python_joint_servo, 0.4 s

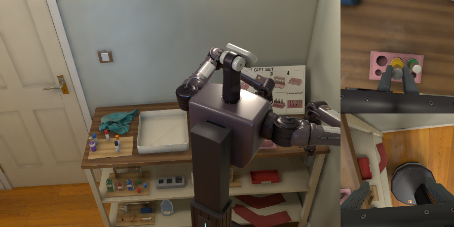R joints 81 67 -97 124 -78 -12 20, 359 -258 144, 0 0 -100, -81 -58 -1, 110. L joints 99 8 -118 93 -69 -3 30, 477 34 141, 17 13 -98, 59 -81 0, 19. Torso joints 809. Base. Camera -945 -507 1440, 60 50 -63, 58 -81 -9
right.servo_j([1.414, 1.172, -1.699, 2.168, -1.370, -0.208, 0.357])
right.gripper.move(0.110)
left.servo_j([1.727, 0.140, -2.060, 1.619, -1.205, -0.049, 0.531])
left.gripper.move(0.019)
torso.move(0.809)
base.move(0.000, 0.000, 0.000)

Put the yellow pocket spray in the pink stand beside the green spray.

left.servo_j([1.700, 0.133, -2.076, 1.599, -1.185, -0.070, 0.522])
left.gripper.move(0.011)
